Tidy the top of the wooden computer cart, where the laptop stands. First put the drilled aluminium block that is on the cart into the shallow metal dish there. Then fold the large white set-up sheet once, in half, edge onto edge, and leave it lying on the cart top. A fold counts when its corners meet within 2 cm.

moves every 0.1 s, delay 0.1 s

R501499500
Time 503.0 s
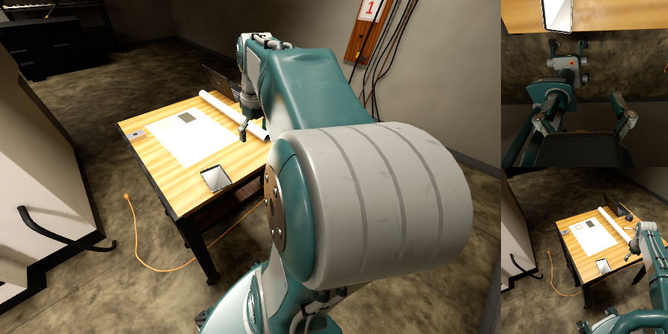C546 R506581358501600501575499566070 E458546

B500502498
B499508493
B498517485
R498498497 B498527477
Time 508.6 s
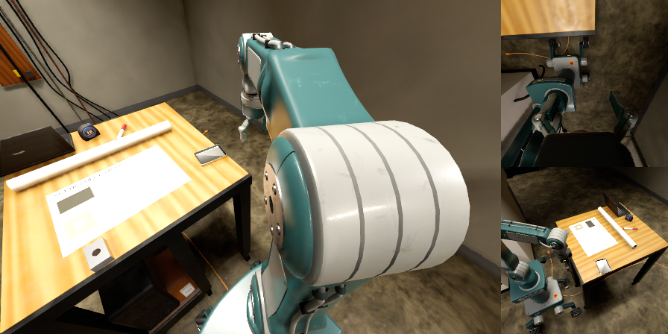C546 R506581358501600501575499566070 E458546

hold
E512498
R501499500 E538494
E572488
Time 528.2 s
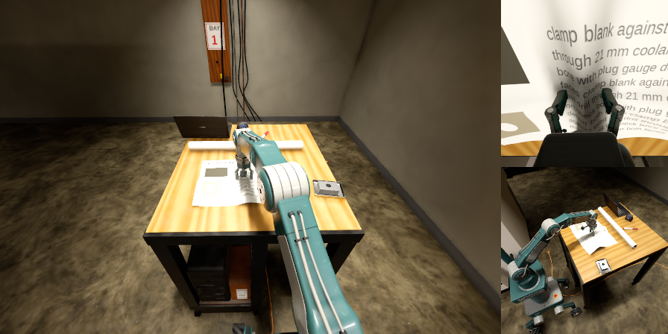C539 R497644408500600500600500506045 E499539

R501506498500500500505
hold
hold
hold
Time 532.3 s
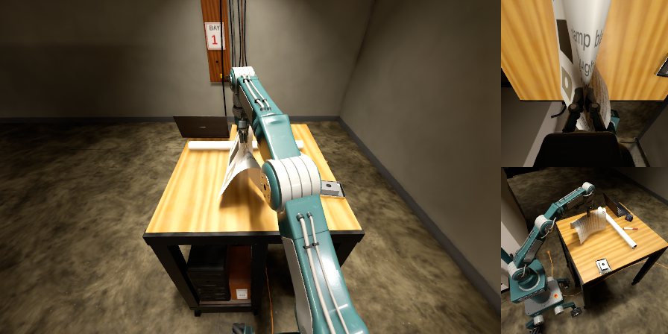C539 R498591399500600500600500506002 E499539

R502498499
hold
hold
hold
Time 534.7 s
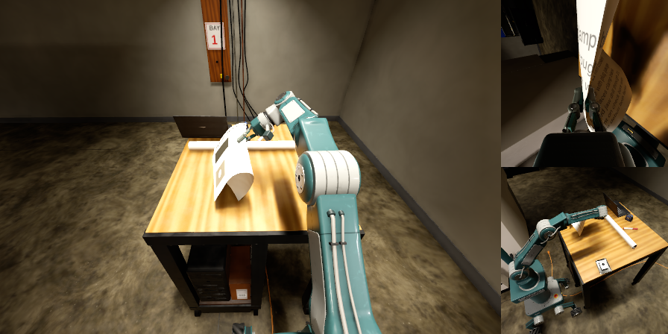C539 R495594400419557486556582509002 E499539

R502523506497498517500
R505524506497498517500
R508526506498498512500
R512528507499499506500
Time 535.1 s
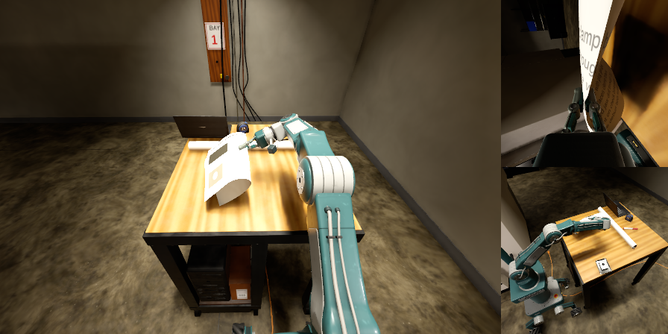C539 R497606403409537482536593507002 E499539

R516530508
R519531509500500499500
R520530508501500498500
R521530507501500498500
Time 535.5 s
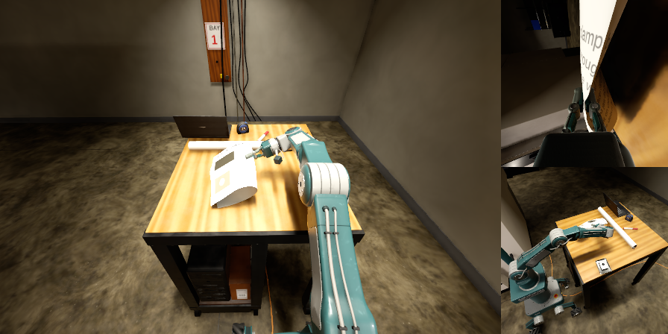C539 R504619407409536481536593507002 E499539

R519528505501500497500
R518526503501500496500
R518524501501500495500
R518523501501500495500
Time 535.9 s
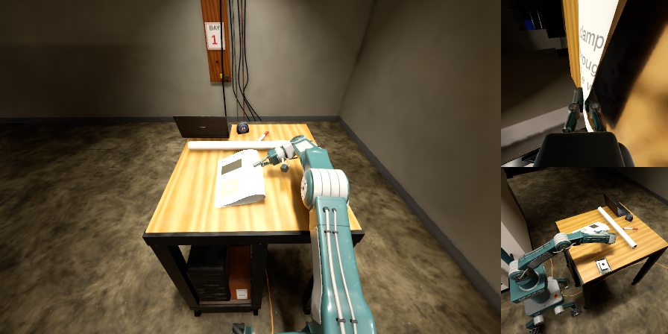C539 R513633409411542482542591508002 E499539

R516520500501500495500
R514517500501500495500
R508509499
hold
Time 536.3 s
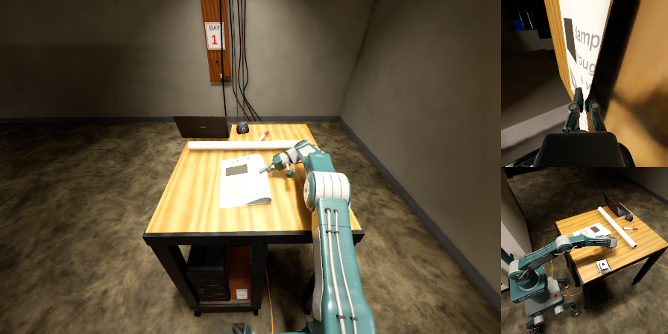C539 R517639409414547482546588509002 E499539

hold
hold
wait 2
R499498499
hold
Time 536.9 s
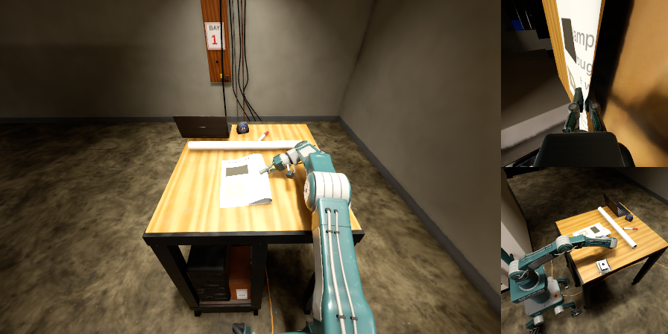C539 R517639409414547482546588509002 E499539

hold
hold
R498494499500500500519
R496490498500500500540
R495487498
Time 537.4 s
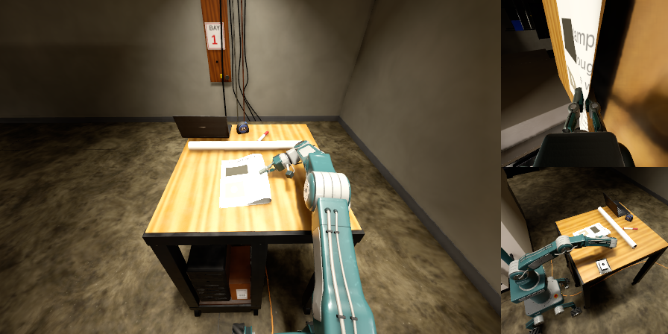C539 R516638409414547482546588509007 E499539

R497487498500501500500
R508486501501504497500
R519486503501507493500
R525484504501508491500
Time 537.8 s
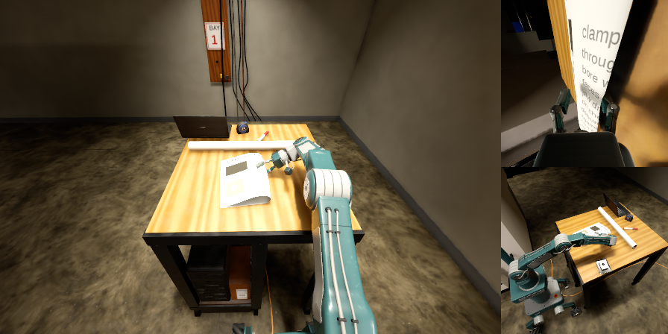C539 R517633410414550486549587508042 E499539

R524484504501508491496
R518484503502506488500
R510486501502503485493
R504486500501500483500
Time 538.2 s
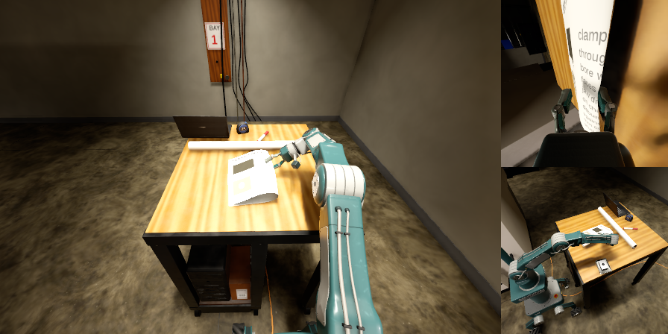C539 R526627411423563495563577504036 E499539

R502486500501500482495
R500488502502500481500
R498489504503500481494
R495493508506501483500
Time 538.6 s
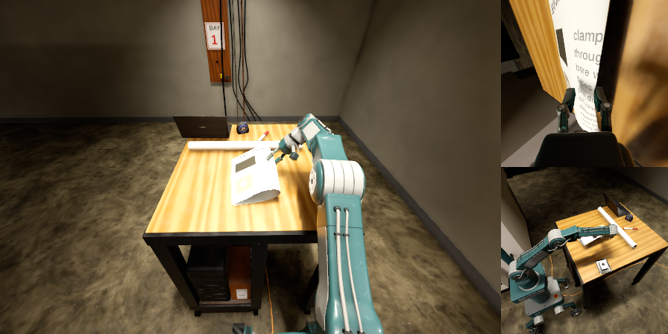C539 R527622412442582497582558505026 E499539

R492496513510502485494
R489499517512502486500
R488502519512502486494
R487503520513502486500
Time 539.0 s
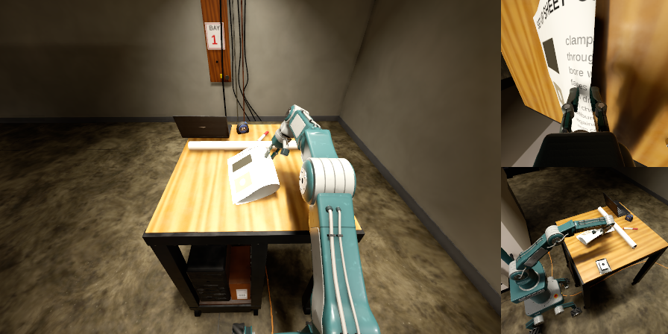C539 R522622420464593512593534510011 E499539

R487503520513502486494
R488502520513502486495
R488503520513502486500
R489502519512502487495
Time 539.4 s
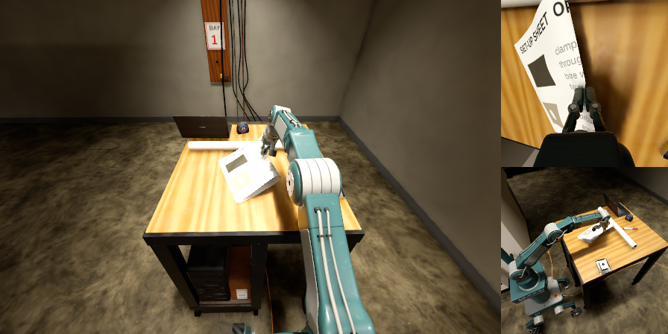C539 R518623428482594528598515512002 E499539

R490501516511502488500
R494500509507502493500
hold
hold
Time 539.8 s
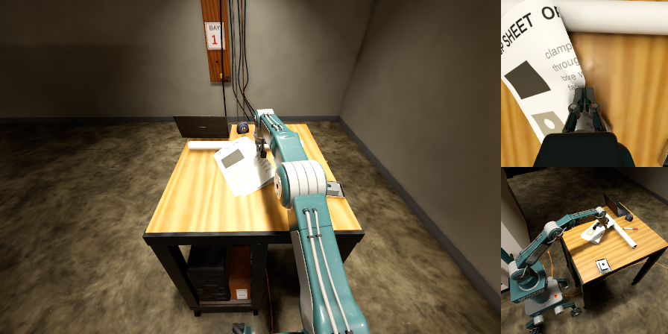C539 R514624434496591540600500510001 E499539

hold
hold
R501499499
hold
hold
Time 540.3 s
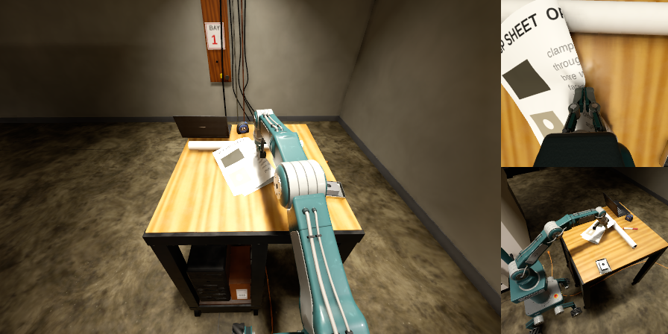C539 R514624434496591540600500510001 E499539

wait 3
R502498499
hold
R502498499
hold
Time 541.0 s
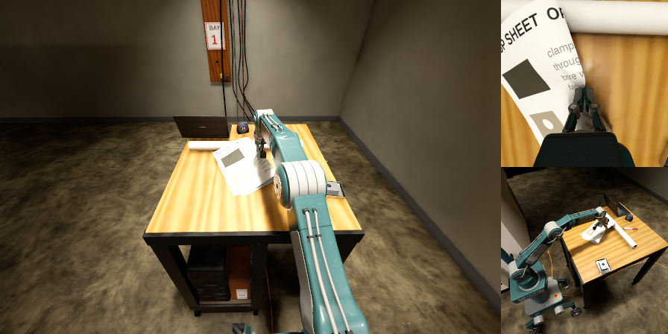C539 R514624434496591540600500510001 E499539

hold
R503501494497499506500
R506504488493499513500
R507505486491499516500
R507504486491499516500
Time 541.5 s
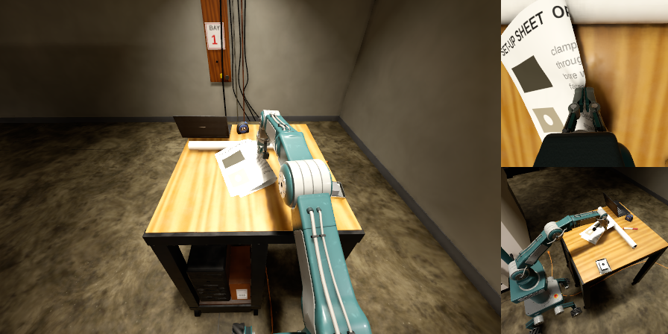C539 R516626430482593533598516510001 E499539

R506504487491499516500
R507504487491499516500
R507505487491499516500
R507505487491499516500
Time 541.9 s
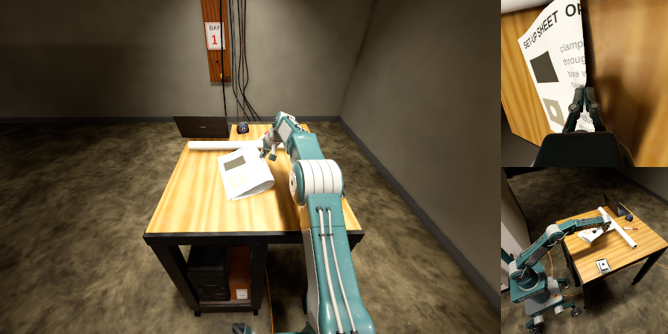C539 R518628425460589520592539508001 E499539

R508506486491498516500
R508507485492497516500
R509507484492496516500
R510508484492495516500
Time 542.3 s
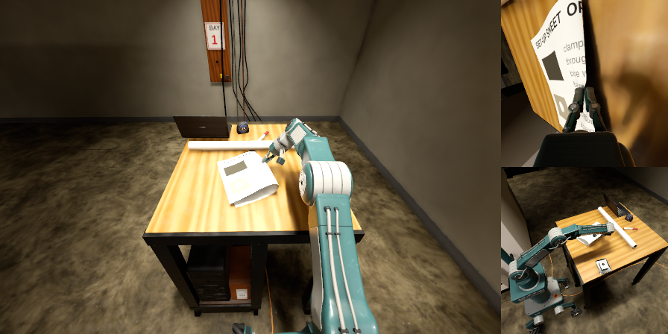C539 R521632419440580508580560505001 E499539

R511509485493494516500
R512508486493495516500
R515509488495496515500
R518508490497498514500
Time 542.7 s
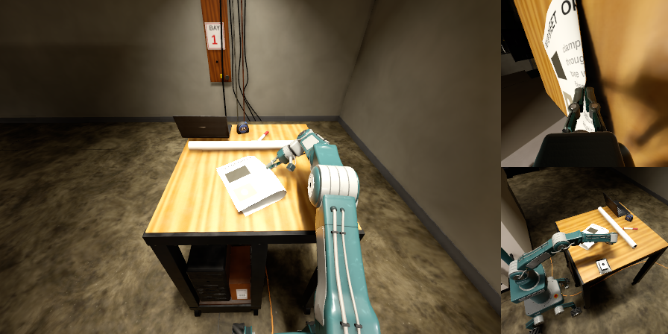C539 R527637413422562496562578504001 E499539

R519508492499499512500
R517506494499500509500
R511504496499500505500
hold
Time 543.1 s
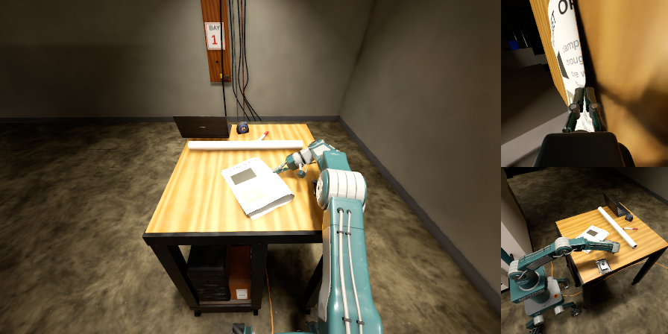C539 R533640411415553495553585503001 E499539

hold
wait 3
R499499499
hold
hold
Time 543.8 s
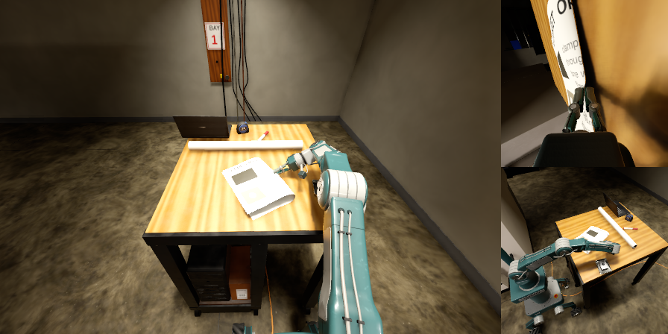C539 R532640411415553495553585503001 E499539

R500498499
hold
R499497499500500500523
R497494499
R494491499501500500540
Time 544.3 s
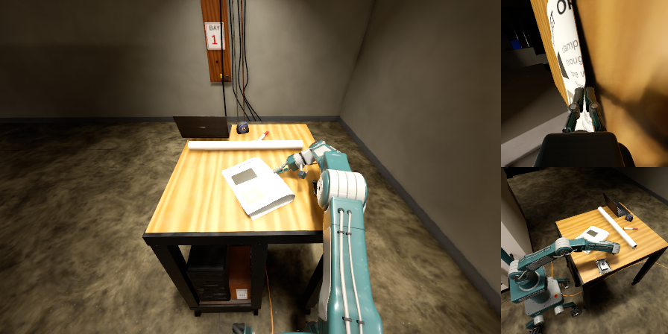C539 R532639411416553494553585503016 E499539

R493488498501500500533
R495487498500500499500
R506491500500500494500
R518495501501500489500
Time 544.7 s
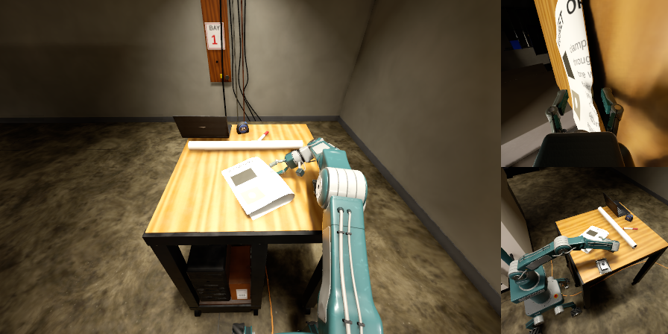C539 R530635411416555495554584503049 E499539

R522494500501500486500
R520491500501500484500
R513486500501500483500
R507482500501500484500
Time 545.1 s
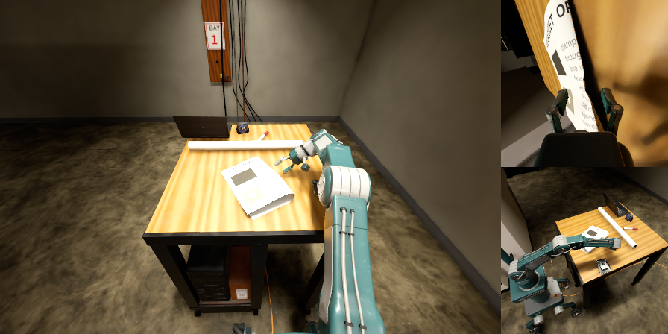C539 R538633412430571496571570504049 E499539

R503479499502500485500
R502482499501500486500
R501488499501500491500
R501495499
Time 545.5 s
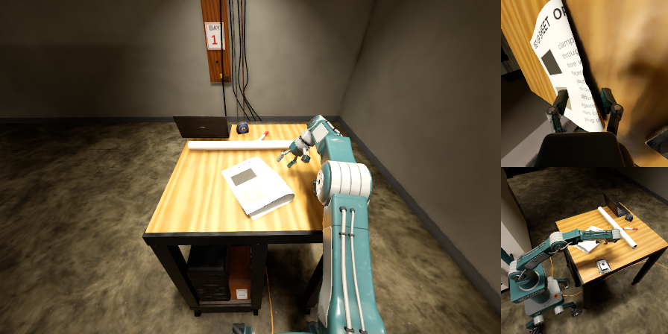C539 R540626412447585497585553505049 E499539

hold
hold
R499497490501495495491
R498496481503490489481
